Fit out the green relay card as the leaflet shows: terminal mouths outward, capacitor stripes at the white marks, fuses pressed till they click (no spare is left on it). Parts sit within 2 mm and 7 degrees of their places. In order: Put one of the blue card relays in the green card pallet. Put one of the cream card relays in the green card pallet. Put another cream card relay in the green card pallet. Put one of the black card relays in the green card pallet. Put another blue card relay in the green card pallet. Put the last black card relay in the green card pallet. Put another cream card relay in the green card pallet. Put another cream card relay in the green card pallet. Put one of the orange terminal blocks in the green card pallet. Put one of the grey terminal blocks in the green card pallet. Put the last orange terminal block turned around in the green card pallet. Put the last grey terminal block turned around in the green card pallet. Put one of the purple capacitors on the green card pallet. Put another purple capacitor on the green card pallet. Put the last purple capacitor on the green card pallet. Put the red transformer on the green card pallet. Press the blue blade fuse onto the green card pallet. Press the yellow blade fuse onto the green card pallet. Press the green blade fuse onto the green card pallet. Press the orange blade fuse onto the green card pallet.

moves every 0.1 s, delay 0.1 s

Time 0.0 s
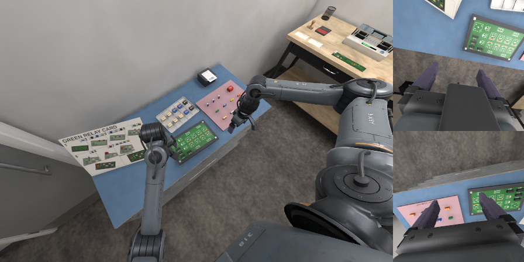C564 R557681344500600500421500439094e618583316 L464666302500600500579500561094e463641217

hold
L498502498
L494505493
L487511485
L479517478
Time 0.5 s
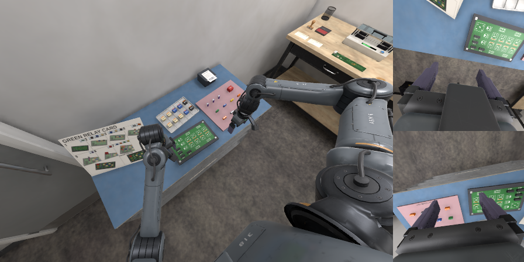C564 R557681344500600500421500439094e618583316 L461669299500600500579500561094e462643214

L472523469
L467527461
L467529455500499500500
L469528451e506513453
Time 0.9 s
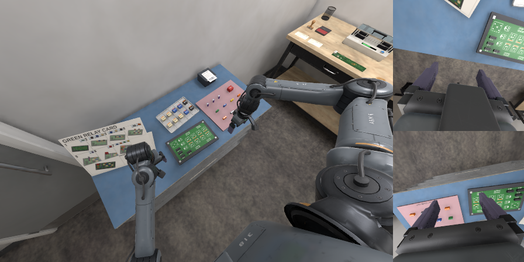C564 R557681344500600500421500439094e618583316 L447680282500600500579500562094e460650197

L472526449500498500500e510511452
L476524446500497501500e510508450
L481521443500496501500e512504449
L486519440500496500500
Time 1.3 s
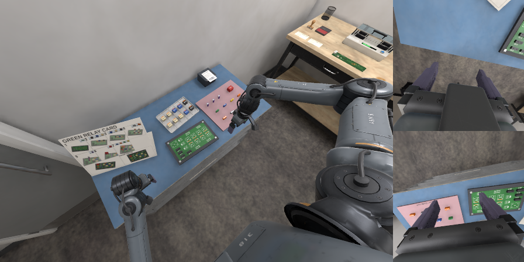C564 R557681344500600500421500439094e618583316 L436691258500600501576500565094e465654174

L490516439499495500500
L494513438499494500500
L497510443500494500500
L500508452500495501500
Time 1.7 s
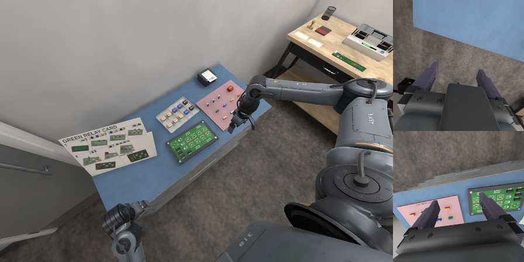C564 R557681344500600500421500439094e618583316 L433697231501600501570499571094e477651153

L501506465499496501500
L500504478499498500500
L500502489
L500501496
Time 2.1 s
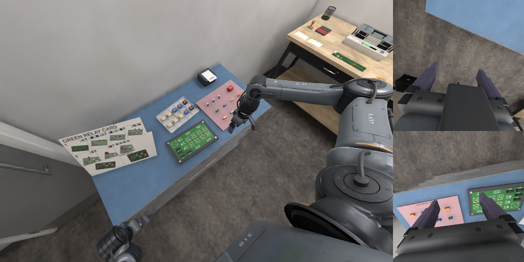C564 R557681344500600500421500439094e618583316 L433699220500600500568500574094e484648146

hold
hold
hold
B503498500
B510493500
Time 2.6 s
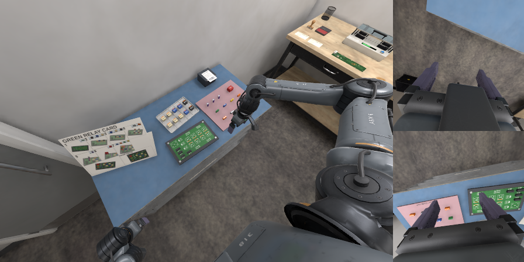C564 R557681344500600500421500439094e618583317 L433699220500600500568500574094e484648146

B521487500
B531481500
B539475500
B545471500
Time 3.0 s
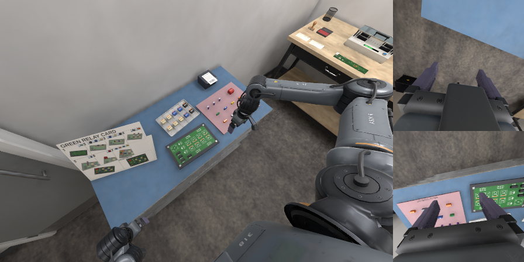C564 R555681348500600500421500439094e616583324 L431698224500600500567500574094e483647153

B550468500
B553467500
B553467501
B551468501
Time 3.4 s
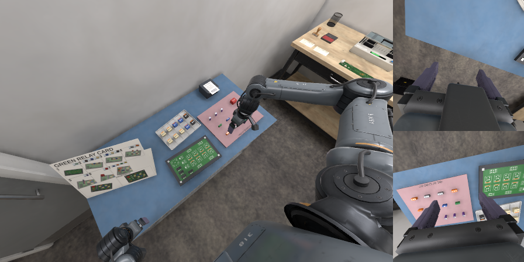C565 R556684352500600500420500440094e616586326 L430701230500600500569500573094e480650158

B547470500
B541474500
B534479500
B525484500
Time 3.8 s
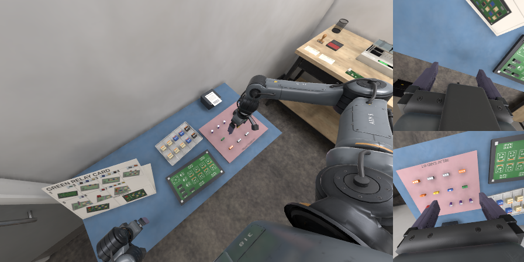C564 R558679347500600500421500438094e619581321 L435697222500600500567500574094e486645150

B515490500
hold
L500500498
hold
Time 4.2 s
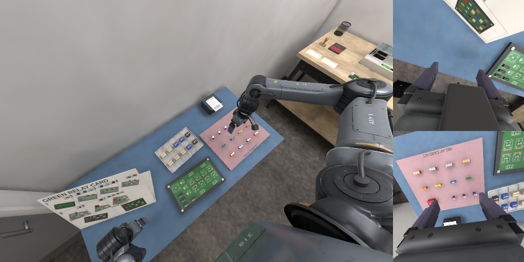C564 R557682345500600500422500437094e619585317 L435700218500600500566500575094e488649145

hold
hold
hold
hold
R500503500 L500503500
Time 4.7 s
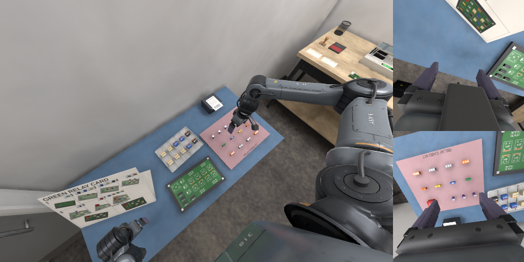C564 R556680343500600500421500439094e617582315 L432698219500600500568500574094e483646145

R500509500e500509500 L500509500e500509500
R500517500e500518500 L500517500e500518500
R500523500e500522500 L500523500e500522500
R500525500e499522500 L500525500e501521500
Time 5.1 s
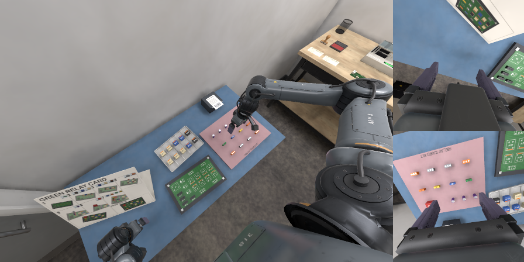C564 R558681345500600500421500439094e618582317 L433698221500600500568500574094e485646147

R500523500e500521500 L500523500e501520500
R500520500e500520500 L500520500e500520500
R500516501e501519500 L500516500e499520499
R500509500e502514499 L500510500e498517499
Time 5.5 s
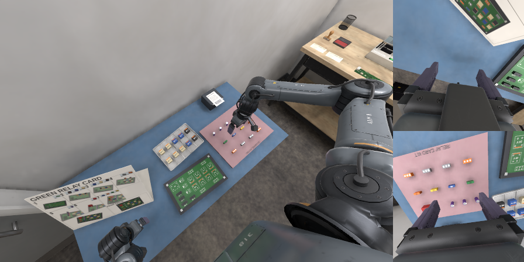C564 R562683345500600500421500439094e623584317 L438700221500600500568500574094e489648147

hold
hold
hold
hold
